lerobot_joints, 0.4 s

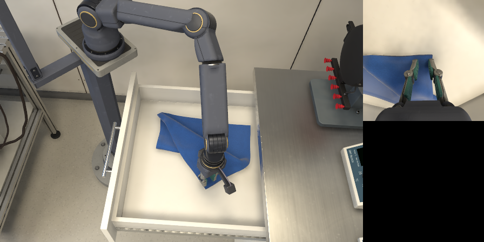R joints -27 75 -44 81 -119 -50 154, 605 10 786, 0 0 -100, -17 -99 0, 24. Camera 843 -337 1725, -40 38 -83, 66 75 2
{"j1.pos": -27.5, "j2.pos": 74.8, "j3.pos": -43.8, "j4.pos": 80.7, "j5.pos": -119.1, "j6.pos": -49.7, "j7.pos": 154.0, "grip.pos": 25}

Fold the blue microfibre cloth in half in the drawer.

{"j1.pos": -28.2, "j2.pos": 75.5, "j3.pos": -43.6, "j4.pos": 80.1, "j5.pos": -118.8, "j6.pos": -49.4, "j7.pos": 154.9, "grip.pos": 13}
